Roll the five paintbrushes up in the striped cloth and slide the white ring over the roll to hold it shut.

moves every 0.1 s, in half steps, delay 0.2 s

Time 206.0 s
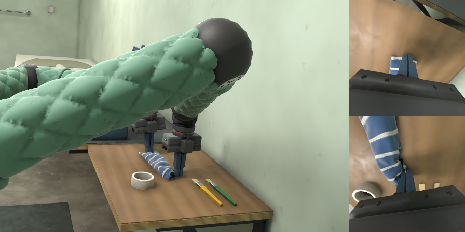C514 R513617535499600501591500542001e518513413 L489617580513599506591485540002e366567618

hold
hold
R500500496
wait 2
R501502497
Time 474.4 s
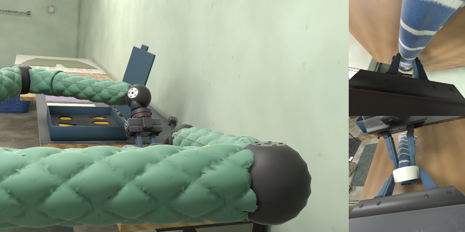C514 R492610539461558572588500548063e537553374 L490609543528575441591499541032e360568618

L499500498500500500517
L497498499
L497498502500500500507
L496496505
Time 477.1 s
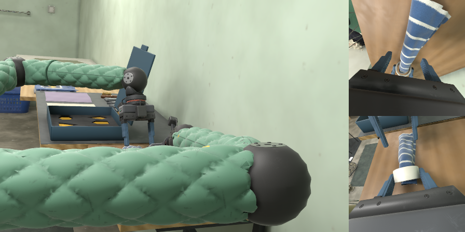C514 R492610539461558572588500548063e537554374 L481604560520591464589499545080e354561618

L490512531513502507500
L488514532516502507503
L490516524513502507500
L493518516509500504500
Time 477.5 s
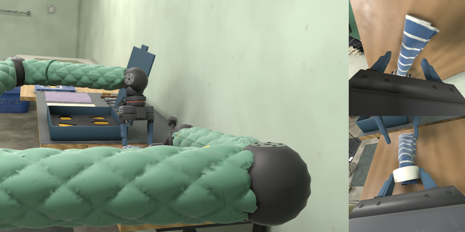C514 R492610539461558572588500548063e537554374 L479606566516594471590499544080e354561618

L494520510
L496524505e479510500
L497526502
L497524499
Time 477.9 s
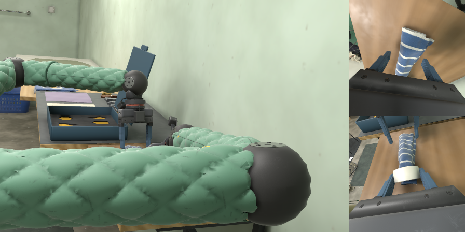C514 R492610539461558572588500548063e537554374 L477610570513597477590499544083e353562618

L499520498
L499516498
hold
hold
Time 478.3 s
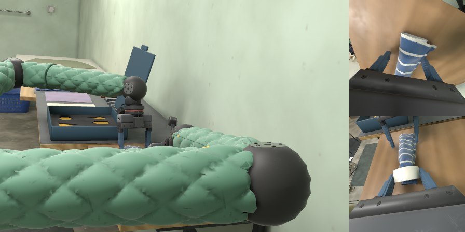C514 R492610539461558572588500548063e537554374 L477615571513597477590499544083e352563618

L501502497500500500497
hold
L498500497
L498500497
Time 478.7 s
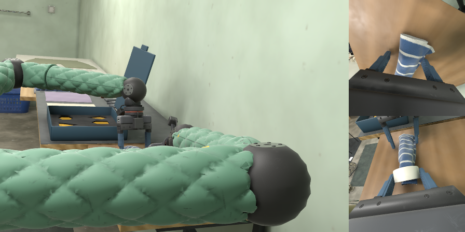C514 R492610539461558572588500548063e537554374 L477616571513597477590499544083e352563618

L498500497501500502497
L500500496
L500500496500500500497
hold
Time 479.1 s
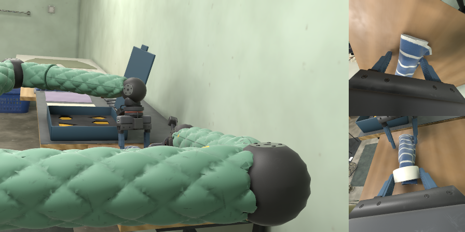C514 R492610539461558572588500548063e537554374 L477616571512597477590499544077e352563618

hold
L501500497500500500497
hold
L500500496500500500497
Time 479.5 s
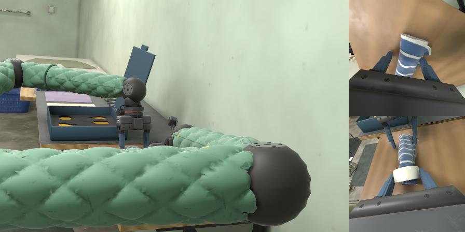C514 R492610539461558572588500548063e537554374 L477616571512597477590499544071e352563618

hold
L500498496500502500497
hold
L498500497500500500497
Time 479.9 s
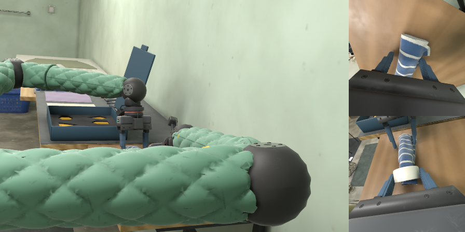C514 R492610539461558572588500548063e537554374 L477616571512597477590499544065e352563618

L498500497
L501500497500500500497
hold
hold
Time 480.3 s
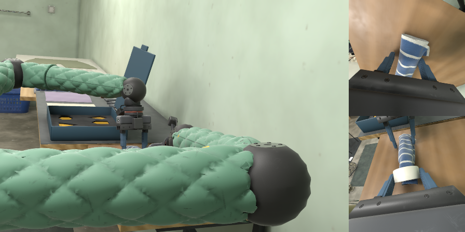C514 R492610539461558572588500548063e537554374 L476616571512597477590499544062e352563618

L498500497500500500497
hold
L498500497500500500497
L500500496
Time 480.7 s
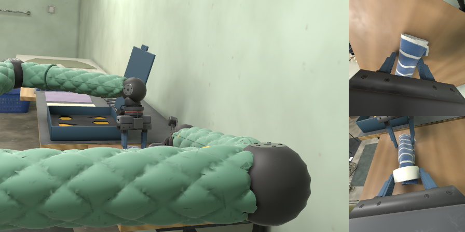C514 R492610539461558572588500548063e537554374 L476616571512597477590499544056e352563618

L500500496500500500497
hold
L498500497501500502497
hold
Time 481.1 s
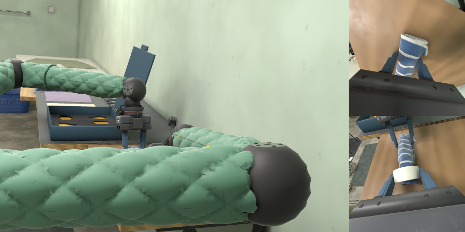C514 R492610539461558572588500548063e537554374 L476616571512596477590499544050e352563618

L501500497500500500497
L501500497
L500500496500500500497
hold
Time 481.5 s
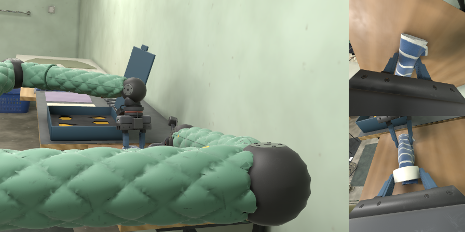C514 R492610539461558572588500548063e537554374 L476616571512597477590499544044e352563618

L500500496500500500497
hold
hold
hold
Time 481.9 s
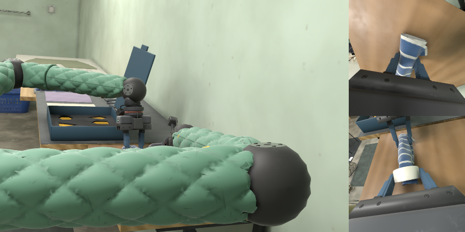C514 R492610539461558572588500548063e537554374 L476616571512597477590499544039e352563618

L499500498502500499497
L499500498502500499496
L501500497500500500500
L500500496500500500497
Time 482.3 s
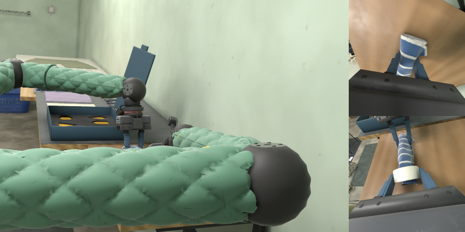C514 R492610539461558572588500548063e537554374 L476616571512597477590499544036e352563618

hold
L501500497500500500497
L501500497
hold
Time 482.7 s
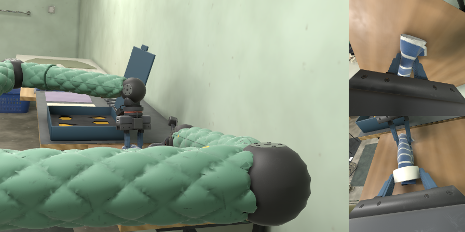C514 R492610539461558572588500548063e537554374 L476616571513597477590499544029e352563618

hold
hold
hold
hold
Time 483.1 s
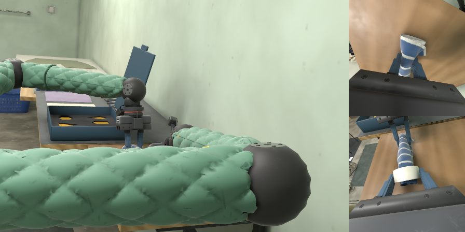C514 R492610539461558572588500548063e537554374 L476616571512597477590499544029e352563618

hold
hold
hold
hold
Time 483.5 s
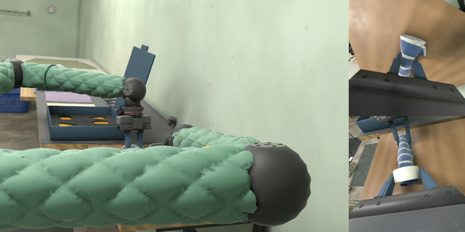C514 R492610539461558572588500548063e537554374 L476616571512597477590499544029e352563618

hold
hold
hold
hold
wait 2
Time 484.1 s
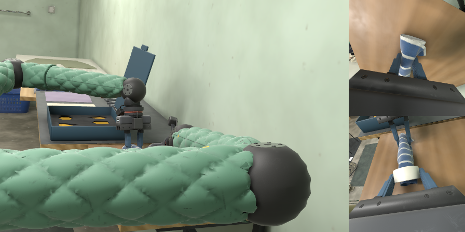C514 R492610539461558572588500548063e537554374 L476616571512597477590499544029e352563618

hold
hold
hold
hold
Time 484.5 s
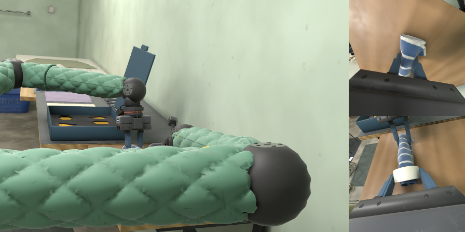C514 R492610539461558572588500548063e537554374 L476616571512597477590499544029e352563618

hold
hold
hold
hold
hold
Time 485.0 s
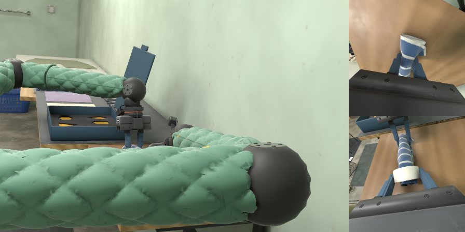C514 R492610539461558572588500548063e537554374 L476616571512597477590499544029e352563618

hold
hold
hold
hold
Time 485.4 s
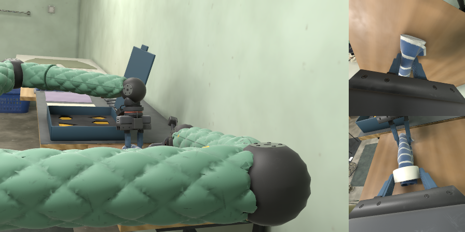C514 R492610539461558572588500548063e537554374 L476616571512597477590499544029e352563618

hold
hold
hold
hold
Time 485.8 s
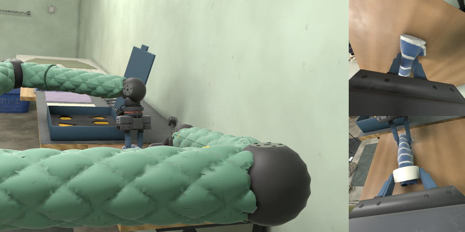C514 R492610539461558572588500548063e537554374 L476616571512597477590499544029e352563618

hold
hold
hold
hold
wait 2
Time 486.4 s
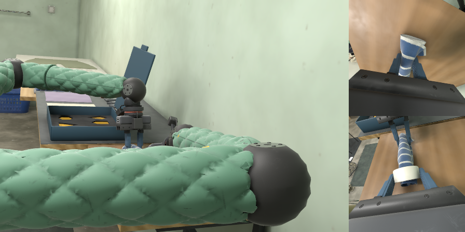C514 R492610539461558572588500548063e537554374 L476616571512597477590499544029e352563618

hold
R499500498499500498500
R498500501496500497500
R496500505494500497500
R493500508493498495500
R493500508492498493500
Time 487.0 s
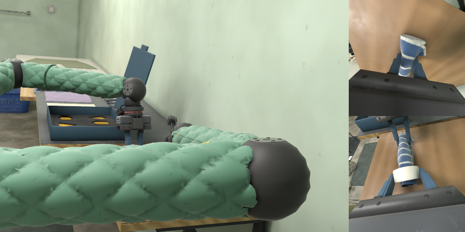C514 R492610539461560570588500548063e537552375 L476616571512597477590499544029e352563618

R493500508490498494500
R493500508493498495500
R493500508494500497500
R493500508496500497500
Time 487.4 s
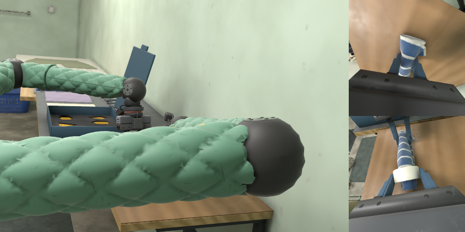C514 R490610542463566566587500550063e536546380 L476616571512597477590499544029e352563618

R492502511496500497500
R492502511
R492502511499500498500
R492502511499500498500
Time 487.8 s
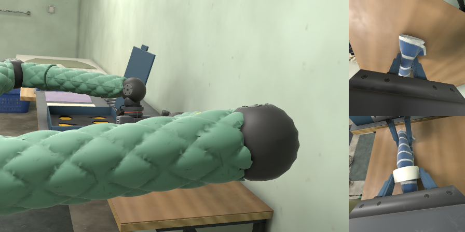C514 R489610544464568564587500550063e534542385 L476616571512597477590499544029e352563618

R491502509497500499500
R491500509497500499500
R491500509
R495502507499500498500
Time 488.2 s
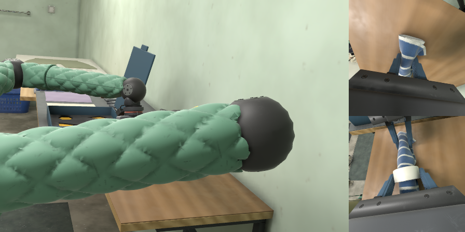C514 R488610547465570562587500550063e534540389 L476616571512597477590499544029e352563618

R496502505
hold
R499500498500500500500
hold
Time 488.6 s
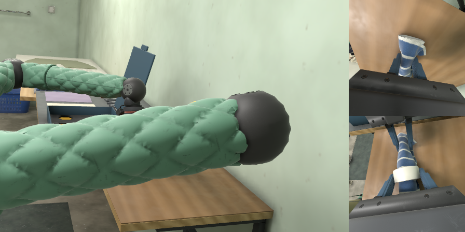C514 R486611549465571561587499550063e533539392 L476616571512597477590499544029e352563618

hold
hold
hold
hold
hold
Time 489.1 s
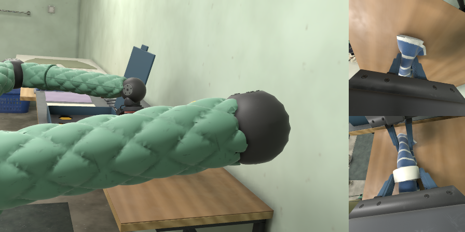C514 R486611549465571561587500550063e533539393 L476616571512597477590499544029e352563618

hold
hold
hold
hold
hold
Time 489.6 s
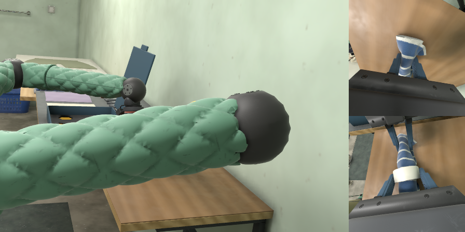C514 R486611549465571561587500550063e533539393 L476616571512597477590499544029e352563618

hold
hold
hold
hold
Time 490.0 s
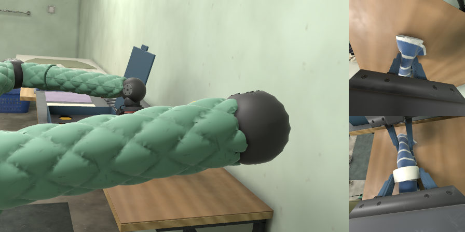C514 R486611549465571561587500550063e533539392 L476616571512597477590499544029e352563618

hold
hold
hold
hold
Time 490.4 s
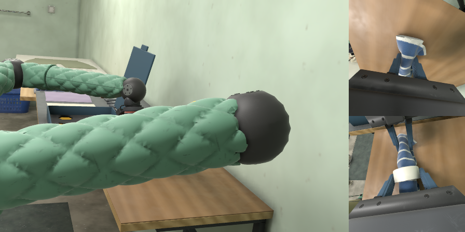C514 R486611549465571561587500550063e533539392 L476616571512597477590499544029e352563618

hold
hold
hold
hold
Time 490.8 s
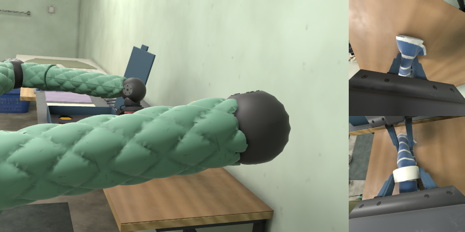C514 R486611549465571561587500550063e533539392 L476616571512597477590499544029e352563618

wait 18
R499500498499500498500
R497500502497500499500
R495498507496500497500
R494500510495500496500
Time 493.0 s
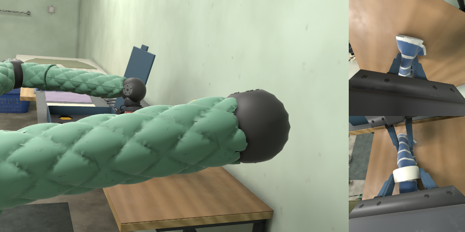C514 R486611549465571561587499550063e533538393 L476616571512597477590499544029e352563618

R491500509495500496500
R491500509495500498500
R494500510495500498500
R494500510495500496500
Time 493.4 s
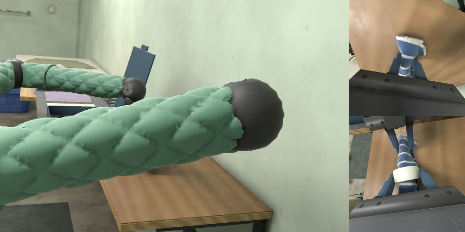C514 R485610552467574558587499550063e531535397 L476616571512597477590499544029e352563618

R494500510495500496500
R493500508496502497500
R493502508496502497500
R493502508 L500500496
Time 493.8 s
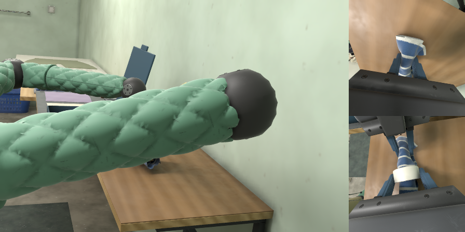C514 R484610555469577555587500550063e529532402 L476616571512597477590499544029e352563618

R491502509497502499500
R493500508496502497500
R493500508
R496500505
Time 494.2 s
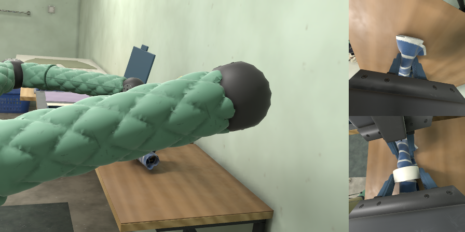C514 R482611557470579554587500549063e527529406 L476616571512597477590499544029e352563618

hold
hold
hold
hold
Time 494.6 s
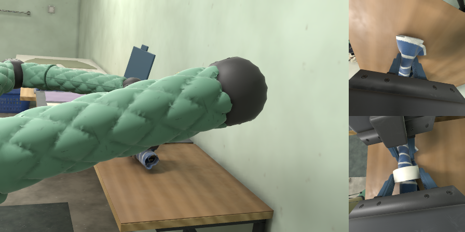C514 R481611559471580553588500548063e526528408 L476616571512597477590499544029e352563618

hold
hold
hold
hold
hold
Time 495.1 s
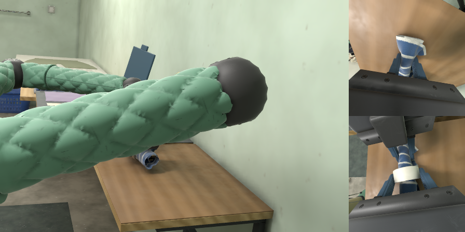C514 R481611559471580553587500548063e526528408 L476616571512597477590499544029e352563618

hold
hold
hold
hold
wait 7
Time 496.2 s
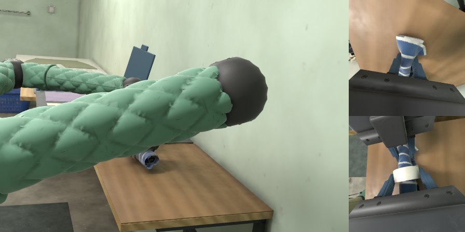C514 R482611559471580553587500548063e526528408 L476616571512597477590499544029e352563618

hold
hold
hold
hold
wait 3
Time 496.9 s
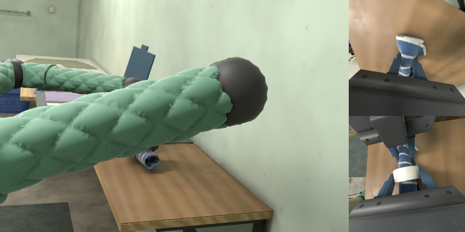C514 R482611559471580553588500548063e526528408 L476616571512597477590499544029e352563618

hold
hold
hold
hold
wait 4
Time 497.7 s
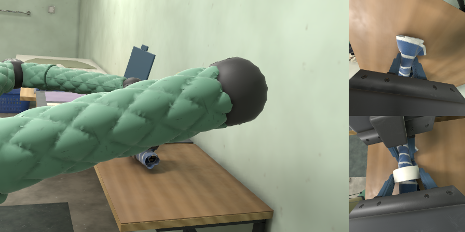C514 R482611559471580553588500548063e526528408 L476616571512597477590499544029e352563618

hold
hold
hold
hold
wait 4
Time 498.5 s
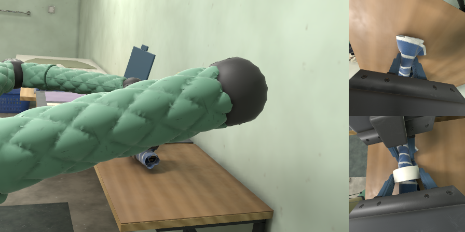C514 R482611559471580553588500548063e526528408 L476616571512597477590499544029e352563618

hold
L500500496500500500503
hold
L500498496500500500510
hold
L501498497500500500508
L499496498
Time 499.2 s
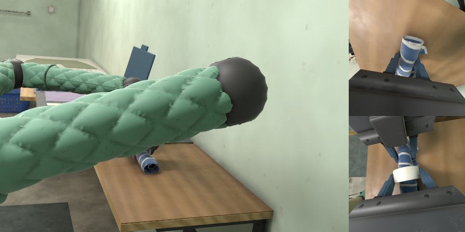C514 R481611559471580553587500548063e526528408 L476616571512597477590499544039e352563618

L499494498500500500510
L499492498
L499488498501500502508
L499482498
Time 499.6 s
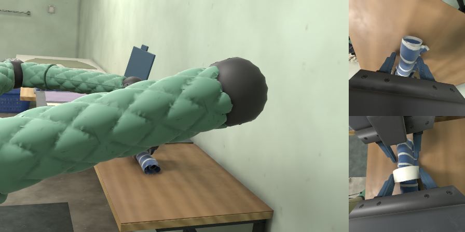C514 R482611559471580553588500548063e526528408 L476615571513597477590499544056e352563618

L499474498500500500506
L498464501
L494454501500500500505e481494499
L487450498e472492499
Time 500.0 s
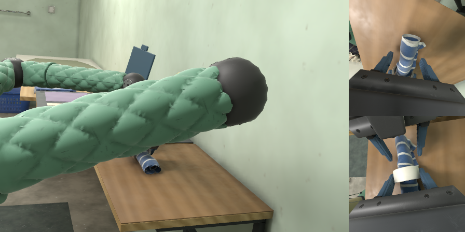C514 R482611559471580553587500548063e526528408 L476611571512597477590499544071e352562618

L478448494
L466446489
L460442486500500500503
L458444482
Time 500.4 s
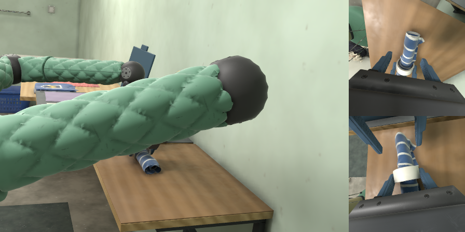C514 R481611559471580553587500548063e526528409 L473601572512597477590499544076e350559618

L460446481
L471458484
L477472488
L489486492
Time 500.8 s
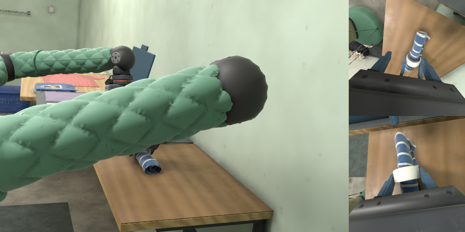C514 R481611559471580553588500548063e526528409 L464589569513597478590498544079e344557618

hold
hold
hold
L500500496
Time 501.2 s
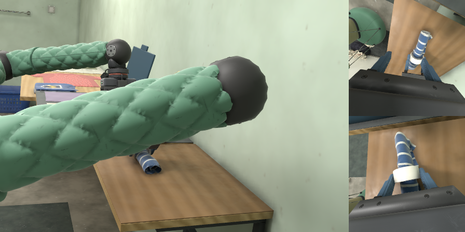C514 R482611559471580553588500548063e526528409 L461585568512597477590499544079e342557618

R498500497499500498500
R501502497
hold
R501504497497500499500
hold
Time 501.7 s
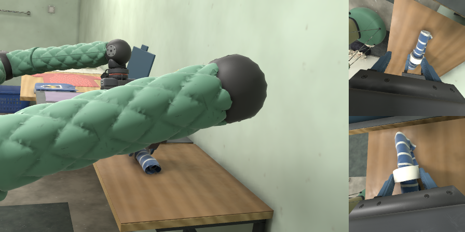C514 R481611559472580552587499548063e526527409 L461585568512597477590499544079e342557618

R498502497
hold
hold
hold
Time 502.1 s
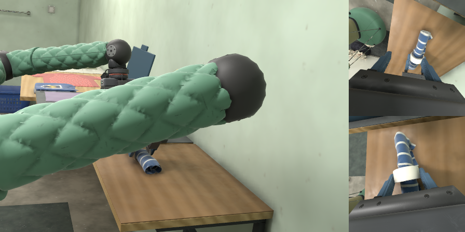C514 R482611559472581551587500548063e526527410 L461585568512597477590499544079e342557618

R501500497500500500509
hold
R499502498500500500514
hold
R500502496500500500495
